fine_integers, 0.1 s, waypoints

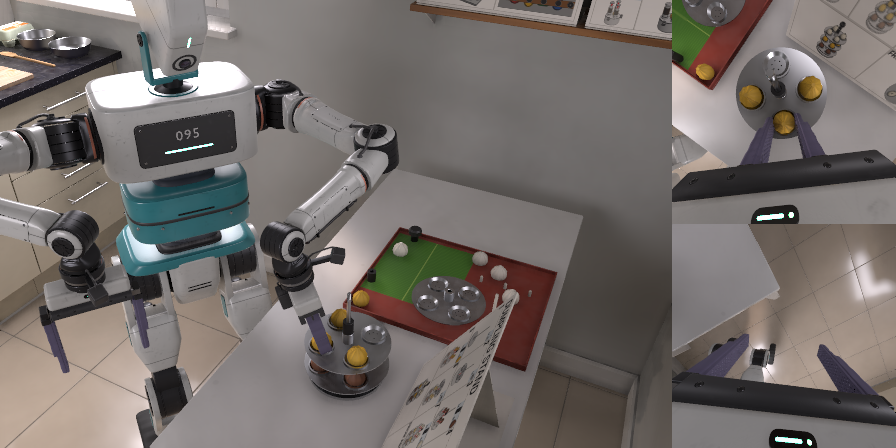R 409 -251 938, 0 0 -100, 1 -100 0, 128. L 500 137 889, 5 27 -96, 99 -16 0, 38. Base. Camera 1292 -236 1758, -74 37 -56, 44 90 2
40864,-25115,93829,-31407,-128,27,12800,49973,13711,88871,-22504,-19068,-3128,3842,0,0,0

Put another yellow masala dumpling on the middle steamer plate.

40823,-25085,93918,-31412,20,8,12800,49975,13714,88925,-22542,-18914,-3154,5142,-4,1,0
